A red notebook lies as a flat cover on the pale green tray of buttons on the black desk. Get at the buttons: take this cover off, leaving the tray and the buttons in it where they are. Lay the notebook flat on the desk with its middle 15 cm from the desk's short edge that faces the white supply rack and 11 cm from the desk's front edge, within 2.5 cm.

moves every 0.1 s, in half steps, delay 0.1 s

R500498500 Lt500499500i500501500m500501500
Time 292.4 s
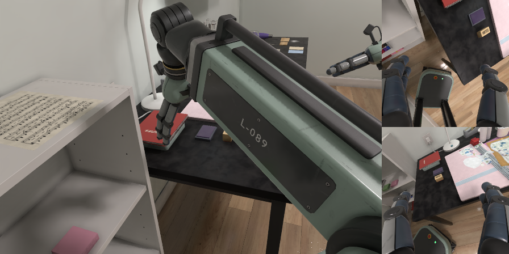C532 R602580446419550530549532581126t500425646i512574647m488574647e645552404 L493583389503594534578476559126t500575645i512426647m488426647e503533349

L500502506499502504500t500488500i500512500m500512500
L500506515499508508500i500512500m500512500
L501512530496514516500t500489500i500511500m500511500
L500520543496520522500t500493499i500511499m500511499
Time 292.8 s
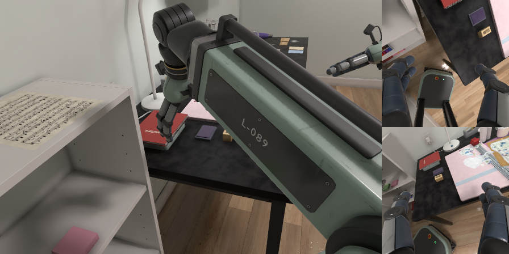C532 R602580446419550530549532581126t500425646i512574647m488574647e646552404 L493583390502594533580479557110t500564646i512437647m488437647e504533350

L502526555493524529500t500494500i500511500m500511500
L503530559491526533500t500494500i500511500m500511500
L503530563491528535500t500494500i500512500m500512500
L503532563492528536500t500493500i500512500m500512500
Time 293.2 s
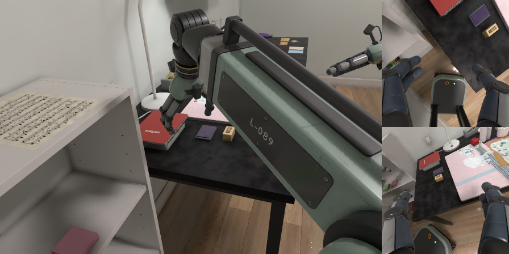C532 R602580446419550530549531581126t500425646i512574647m488574647e646552404 L493588399490595529589495546090t500557646i512449647m488449647e508535359

L502532565493530534500t500492500i500512500m500512500
L503532563493530534500t500491500i500505500m500505500
L503532563492530536500t500491500i500505500m500505500
L503532563492530536500t500491500i500504500m500504500
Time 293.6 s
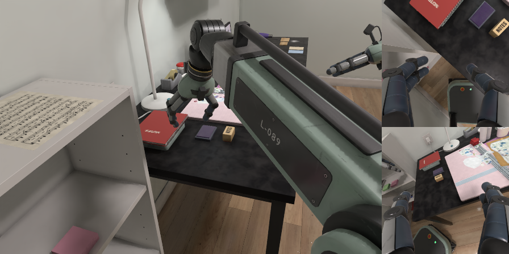C532 R602580446419550530549531581126t500425646i512574647m488574647e646552404 L493594412474593527594519527068t500546646i512461647m488461647e516542372

L503532563492530536500t500491500
L502532565492530536500t500498500i500505500m500505500
L503534563492528536500t500488498i500511498m500511498
L501534563492528536500t500494499i500504499m500504499
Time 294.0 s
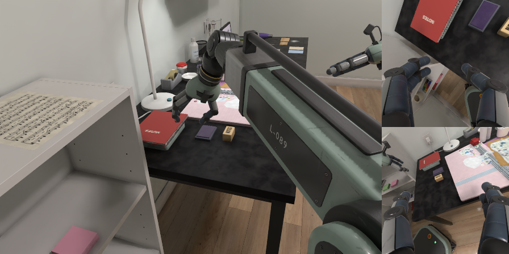C532 R602580446419550530549531581126t500425646i512574647m488574647e646552404 L493599422461588528592537511057t500539646i512466647m488466647e521547379

L501534563491528533500t500499500i500497500m500497500
L501534563491530535500
L501532563491530535500
L503534563492530536500
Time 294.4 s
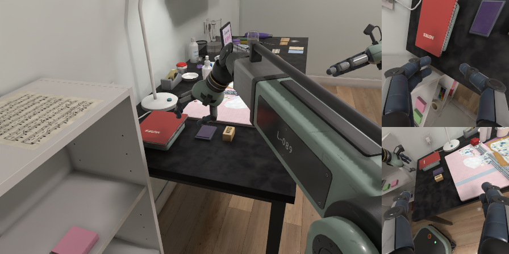C532 R602580446419550530549531581126t500425646i512574647m488574647e646552404 L493605433449580531583555493053t500536645i512466646m488466646e527555388

L501534563493530534500
L501534563493530534500
L501532558493528534500
L502530555493526529500
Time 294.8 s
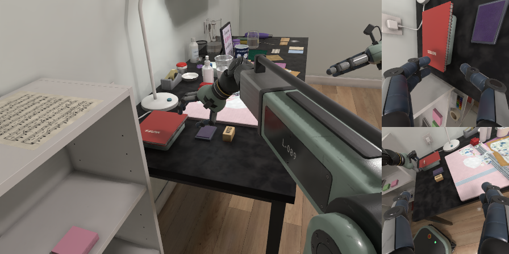C532 R602580446419550530549532581126t500425646i512574647m488574647e646552404 L493611444440570537567570477055t500537645i512465646m488465646e532565395

L502524544494522526500
L499516534495516519500
L498510521497510512500
L500504511500506506500
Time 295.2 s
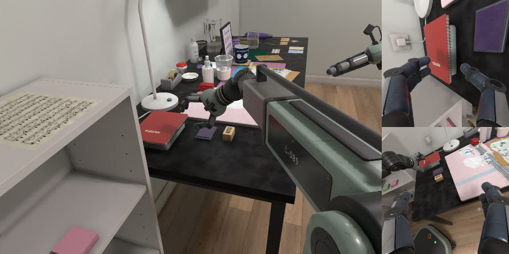C532 R602580447419550530549532581126t500425646i512574647m488574647e646552404 L493615452434562543552578466055t500537645i512465646m488465646e535574401

hold
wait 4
L498498499
L496496499
hold
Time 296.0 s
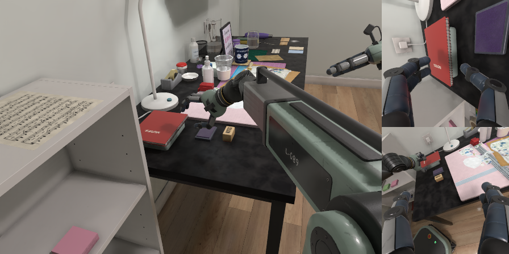C532 R602580447419550530549532581126t500425646i512574647m488574647e646552404 L493615452434561544551579466055t500537645i512465646m488465646e535574401

hold
hold
L497514501502494505500t500493500i500507500m500507500
L493530502506488511500t500488500i500512500m500512500
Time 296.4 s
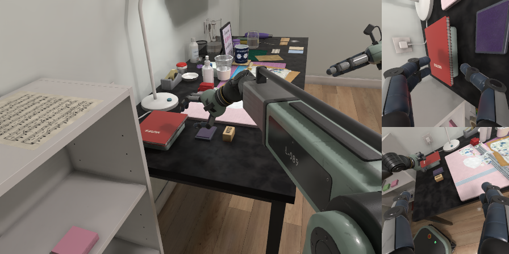C532 R602580447419550530549532581126t500425646i512574647m488574647e646552404 L492615452434561544551579466055t500537645i512465646m488465646e535574401

L485552505511478521500t500488500i500512500m500512500
L478564506514474525500t500493498i500505499m500505499
L472564511513474527500t500497500i500503500m500503500
L465556512513478522500t500491498i500506499m500506499
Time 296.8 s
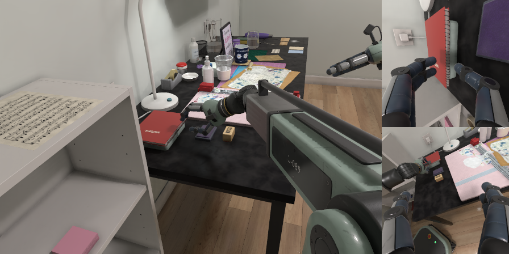C532 R602580447419550530549532581126t500425646i512574647m488574647e646552404 L489624453423551538545586477031t500524645i512476646m488476646e538585404

L462540515509484516500t500499501i500502501m500502501
L460526514505490510500t500492498i500506499m500506499
L463514513502494505500t500504501i500498501m500498501
L468506511
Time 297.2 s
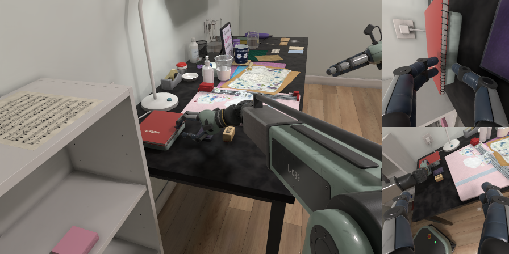C532 R602580447419550530549532581126t500425646i512574647m488574647e646552404 L483630455415541533538591485021t500519644i512480646m488480646e537597411

L476502508
L483498506
L490498503
hold
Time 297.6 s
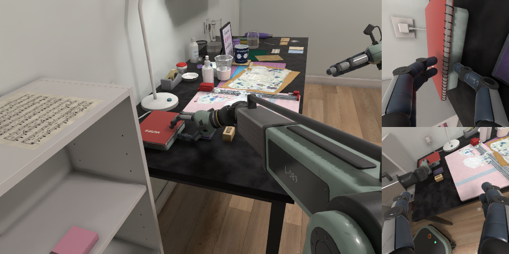C532 R602580447419550530549532581126t500425646i512574647m488574647e646552404 L479631457414541532538591485029t500524645i512478647m488478647e534599413

hold
Lt500495500i500506500m500506500
hold
L498498499t500495500i500506500m500506500
Lt500495500i500506500m500506500
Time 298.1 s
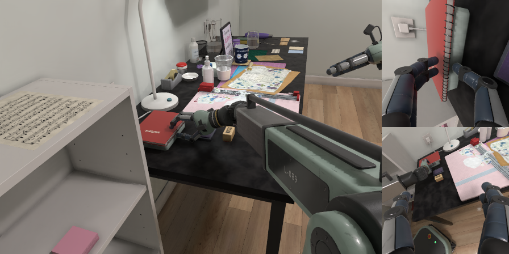C532 R602580447419550530549532581126t500425646i512574647m488574647e646552404 L479631457415541532538591485021t500520645i512482647m488482647e533599413

Lt500495500i500506500m500506500
Lt500495500i500506500m500506500
Lt500499500i500502499m500502499
Lt500489495i500509496m500509496
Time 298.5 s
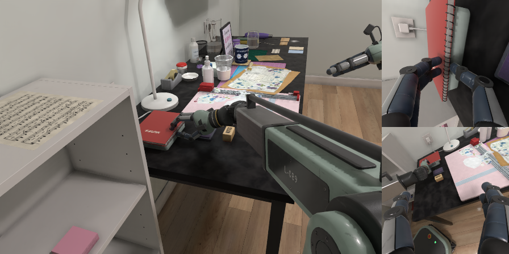C532 R602580446419550530549532581126t500425646i512574647m488574647e646552404 L479631457415541532538591486013t500516646i512486647m488486647e533599413

Lt500478489i500517492m500517492
Lt500472484i500523489m500523489
L500498500502500505500
L501494498507500516500t500473485
L501488498511500526500
L503480499516500536500
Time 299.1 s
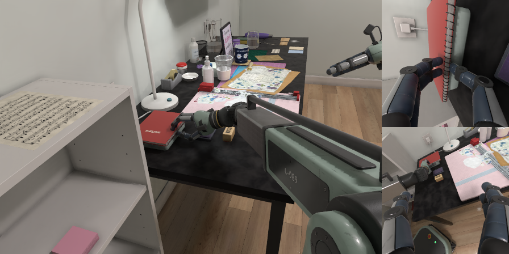C532 R602580447419550530549532581126t500425646i512574647m488574647e646552404 L479631457413537533535593487009t500514645i512488646m488488646e534600413

L502472501518500541500
L500468500517500543500
L500460500518500541500t500478488i500523488m500524488
L500454500517500539500t500480490i500525487m500525487
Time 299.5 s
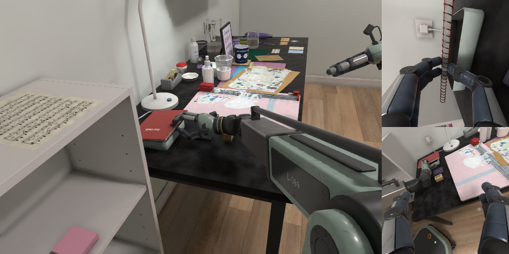C532 R602580447419550530549532581126t500425646i512574647m488574647e646552404 L479626457407514535513599496006t500510642i512487647m488486647e537609412

L503448499515500532500
L506448496510500523500t500483493i500526486m500527486
L508458497
L505472498503500508500
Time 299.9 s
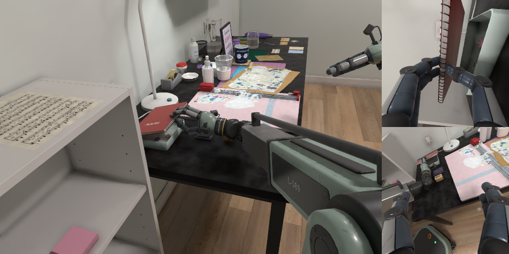C532 R602580447419550530549532581126t500425646i512574647m488574647e646552404 L479618456407493535494600504005t500508640i512486648m488485648e537613412

L503486499t500485494i500527485m500528485
hold
hold
hold
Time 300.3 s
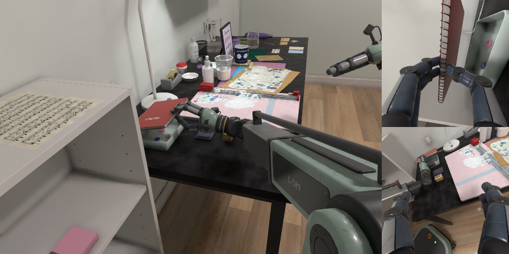C532 R602580447419550530549532581126t500425646i512574647m488574647e646552404 L480615456407490535491599505005t500508641i512486648m488486648e538611412

L516494493
L534488485
L561482475t500486495i500528484m500528484
L580476467
L599474457
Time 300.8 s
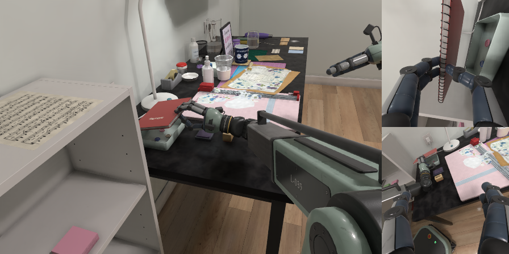C532 R602580447419550530549532581126t500425646i512574647m488574647e646552404 L486613454407490535491599505005t500508641i512486648m488486648e545609408

L611472453500500500500
L619474450499500497500
L622478447500500496500
L621482444500500496500t500487496m500529483
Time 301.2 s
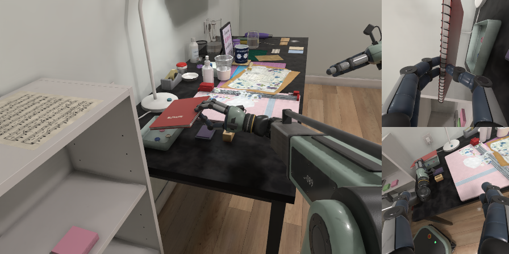C532 R602580447419550530549532581126t500425646i512574647m488574647e646552404 L503610447407491536492600505005t500508641i512486648m488486648e557606402

L621484444498500495500
L619488444497500492500
L621490444497498492500
L620496442497498490500
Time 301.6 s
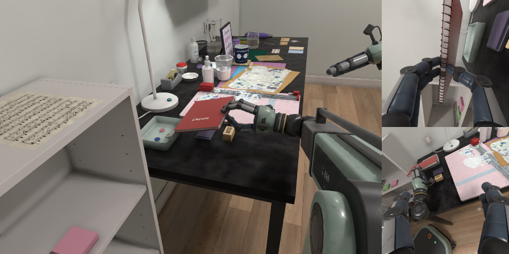C532 R602580447418550530549532581126t500425646i512574647m488574647e646552404 L526607436407496536497600503006t500509642i512487648m488486648e579600390

L620500442495500490500
L618508441495500485500
L614518444494500483500
L599534451493500480500
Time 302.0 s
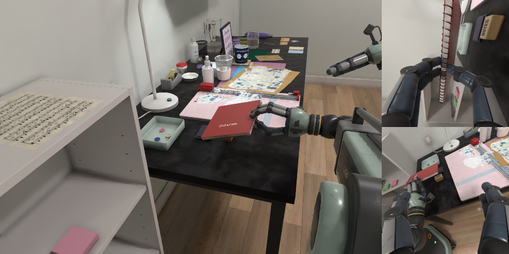C532 R602580447418550530549532581126t500425646i512574647m488574647e646552404 L544608428407503536503600501006t500510642i512487647m488487647e591598384

L580548460492500477500
L551558473490500477500
L530560484492500477500
L516548491491500479500
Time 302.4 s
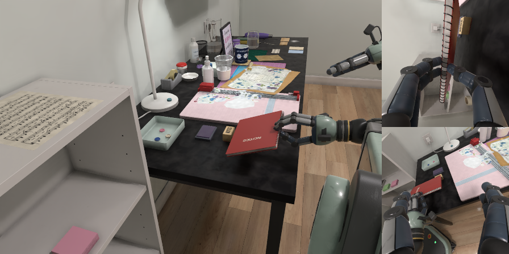C532 R602580447418550530549532581126t500425646i512574647m488574647e646552404 L560617420409518536518598495006t500511643i512488647m488487647e604597378

L511536494492500482500
L510524495494500483500
L508522497493500484500
L507522498493500484500
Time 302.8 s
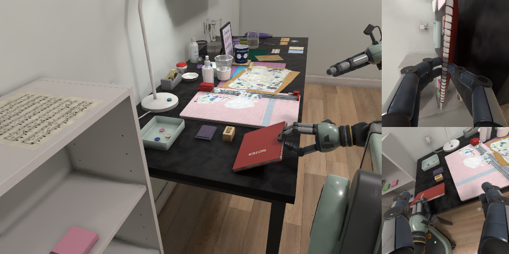C532 R602580447418550530549532581126t500425646i512574647m488574647e646552404 L562623419411529535528596491006t500512643i512488647m488488647e604597377

L505522498493500484500t500481492i500525485m500525485
L503522497493500484500
L503522497491500484500t500479490i500523486m500523486
L503522499491500484500
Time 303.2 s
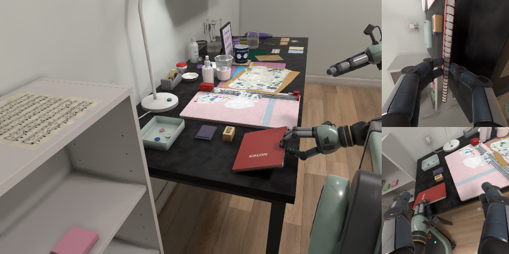C532 R602580447418550530549532581126t500425646i512574647m488574647e646552404 L563628418415540533538592486007t500514645i512490645m488490645e603596378

L503522499492500482500t500477489i500521488m500522488
L501518498495500485500
L500514500496500488500t500475488i500519490m500520489
hold
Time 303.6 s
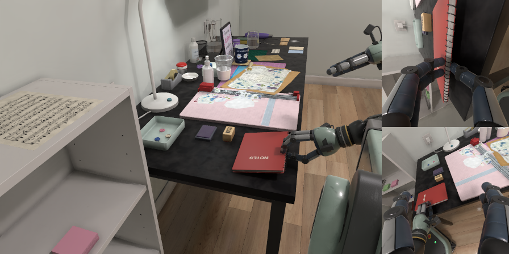C532 R602580446418550530549532581126t500425646i512574647m488574647e646552404 L564632418419549532546587483007t500516646i512492644m488492644e601594378

L498504499497500497500t500473487m500519490
L498500499
hold
hold
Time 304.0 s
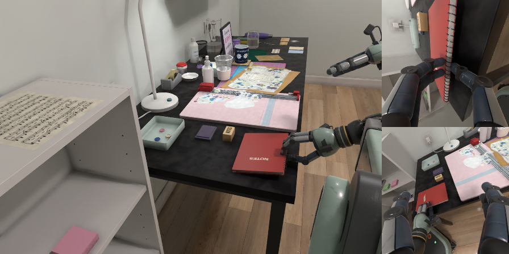C532 R602580446418550530549532581126t500425646i512574647m488574647e646552404 L564633418420551531547586482008t500517646i512492644m488492644e601594379

L496500500497500492500t500479490i500514494m500514493
L493502502494500487500t500492497i500505498m500505498
L490502503493500480500t500501500i500499500m500499500
L490502503493500480500t500503500i500497500m500497500
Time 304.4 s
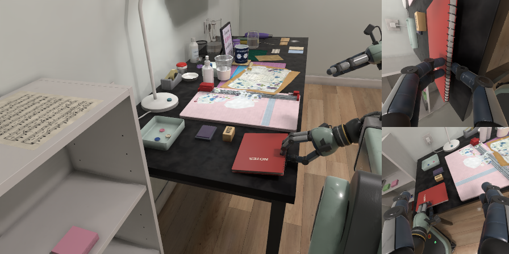C532 R602580446418550530549532581126t500425646i512574647m488574647e646552404 L564634418422554530551584480009t500519647i512492644m488492644e600593379

L492500503493500480500t500503499i500494500m500494500
L495498502495500485500t500503499i500489502m500489502
L500498500497500490500t500502498m500490502
L505498498i500493502m500493502
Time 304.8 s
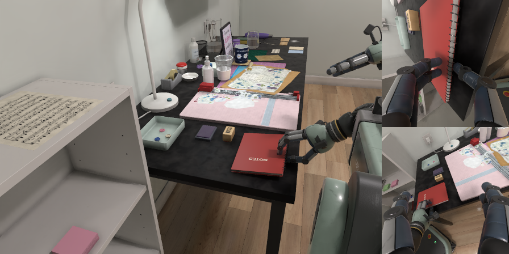C532 R602580446418550530549532581126t500425646i512574647m488574647e646552404 L563634419428563528559578477021t500523646i512484645m488485645e596589380

L510498495t500500498
L514498492t500499499i500498501
L519496490
L524490488t500498500
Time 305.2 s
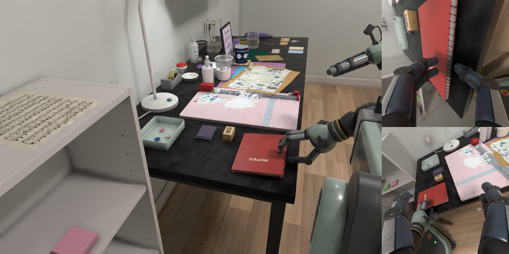C532 R602580447418550530549532581126t500425646i512574647m488574647e646552404 L565634418428564528560577477027t500524645i512480646m488480646e597588380

L533474487501500503500m500499500
L538456485502500507500t500506501i500492500m500492500
L545434483505500515500t500516501i500483500m500482500
L543424483509500521500i500484500
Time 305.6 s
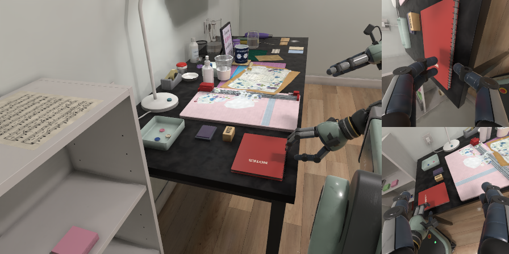C532 R602580446418550530549532581126t500425646i512574647m488574647e646552404 L570630416427562528558578478032t500526645i512476647m488476646e601586378

L538430485508500523500m500489500
L526446489507500520500
L513468494t500502500
hold
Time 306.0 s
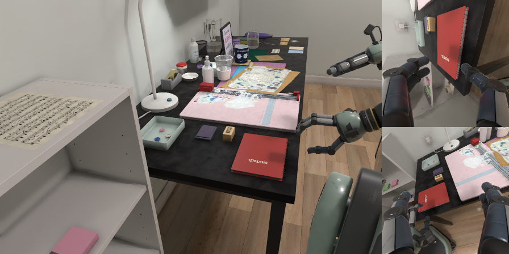C532 R602580446418550530549532581126t500425646i512574647m488574647e646552404 L577618413420551531547586481059t500538646i512463647m488463646e611581374

L500494500501500503500
hold
hold
hold
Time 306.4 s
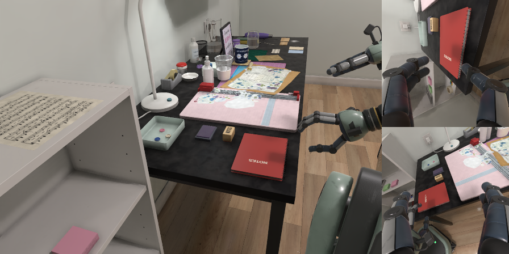C532 R602580446418550530549532581126t500425646i512574647m488574647e646552404 L577617413419550532546587482059t500539646i512462647m488462646e612581374

L498500499
hold
hold
hold
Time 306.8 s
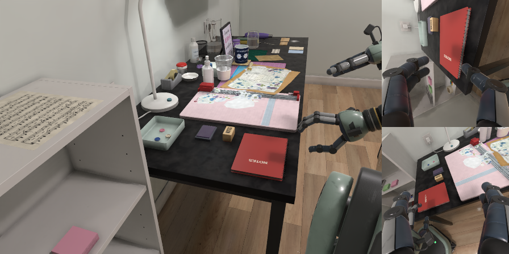C532 R602580446418550530549532581126t500425646i512574647m488574647e646552404 L577617413419550532546587482059t500539646i512462647m488462646e612582374

hold
hold
hold
hold
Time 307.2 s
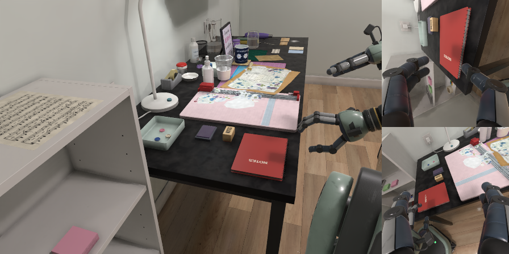C532 R602580446418550530549532581126t500425646i512574647m488574647e646552404 L577617413419550532546587482059t500539646i512462647m488462646e612582374

done
